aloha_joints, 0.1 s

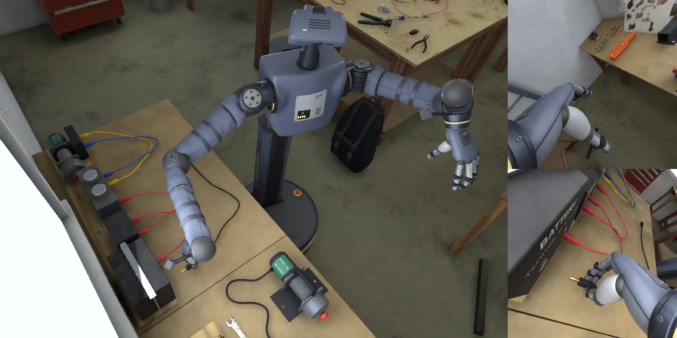R joints 48 66 -52 74 -110 111 -5, 434 -555 61, 18 -2 -98, -97 -16 -17, 11, tips 15 32 125, 25 56 126, 6 59 125, -10 43 56, -22 42 51. L joints 99 32 -55 88 65 -107 45, 586 170 461, 0 0 -100, -100 0 0, 96, tips 15 12 123, 21 -106 124, 4 -106 125, -13 -107 122, -28 -104 102. Torso joints 756. Base. Camera 962 -593 1248, -56 26 -79, 36 93 5
[1.733, 0.553, -0.957, 1.537, 1.132, -1.872, 0.789, 1.00, 0.015, 0.012, 0.123, 0.021, -0.106, 0.124, 0.004, -0.106, 0.125, -0.013, -0.107, 0.122, -0.028, -0.104, 0.102, 0.839, 1.151, -0.910, 1.296, -1.917, 1.937, -0.093, 0.11, 0.015, 0.032, 0.125, 0.025, 0.056, 0.126, 0.006, 0.059, 0.125, -0.010, 0.043, 0.056, -0.022, 0.042, 0.051, 0.756, 0.000, 0.000, 0.000]

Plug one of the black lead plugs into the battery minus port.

[1.733, 0.553, -0.957, 1.537, 1.132, -1.872, 0.789, 1.00, 0.015, 0.012, 0.123, 0.021, -0.106, 0.124, 0.004, -0.106, 0.125, -0.013, -0.107, 0.122, -0.028, -0.104, 0.102, 0.869, 1.135, -0.921, 1.218, -1.953, 1.934, -0.146, 0.00, 0.020, 0.050, 0.119, 0.022, 0.044, 0.122, 0.005, 0.052, 0.122, -0.011, 0.042, 0.056, -0.021, 0.042, 0.051, 0.756, 0.000, 0.000, 0.000]
